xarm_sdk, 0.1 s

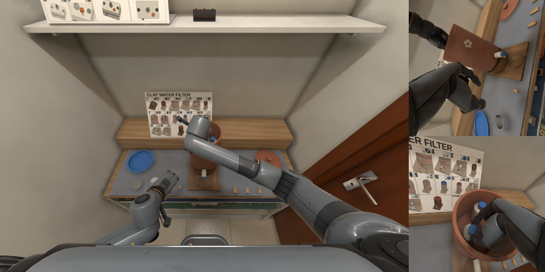R 567 36 332, 4 32 -95, 82 -55 -15, 10, tips 14 25 124, 25 59 126, 6 45 63, -14 42 57. L 365 164 253, 34 30 -89, -81 58 -11, 20, tips 17 -21 124, 26 -72 125, 6 -44 74, -13 -40 66. Base. Head 0 50. Camera 127 0 875, 64 0 -77, 0 -100 0
right.set_servo_cartesian([567.3, 36.4, 331.9, -170.8, -16.6, 53.9])
right.set_gripper_position(92)
right.move_thumb(14.1, 25.1, 123.7)
right.move_index(24.5, 59.1, 126.2)
right.move_middle(5.6, 44.8, 62.9)
right.move_ring(-13.5, 42.3, 56.6)
left.set_servo_cartesian([364.7, 164.5, 252.7, -172.6, 26.3, -122.1])
left.set_gripper_position(178)
left.move_thumb(16.9, -21.1, 123.7)
left.move_index(25.8, -71.7, 125.5)
left.move_middle(5.6, -43.8, 74.4)
left.move_ring(-13.1, -40.3, 66.3)
base.move(0.0, 0.0, 0.0)
head.move(0.0, 50.0)

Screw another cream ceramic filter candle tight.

right.set_servo_cartesian([565.7, 37.5, 328.8, -170.1, -16.2, 53.3])
right.set_gripper_position(76)
right.move_index(24.5, 60.1, 126.2)
right.move_middle(5.6, 44.8, 62.8)
right.move_ring(-13.4, 42.4, 56.5)
left.set_servo_cartesian([365.1, 164.6, 252.6, -172.6, 26.3, -122.1])
left.set_gripper_position(180)
left.move_thumb(16.7, -20.5, 123.7)
left.move_index(26.2, -72.4, 125.5)
left.move_middle(5.6, -43.9, 74.4)
left.move_ring(-13.4, -41.0, 65.6)
head.move(0.2, 50.0)
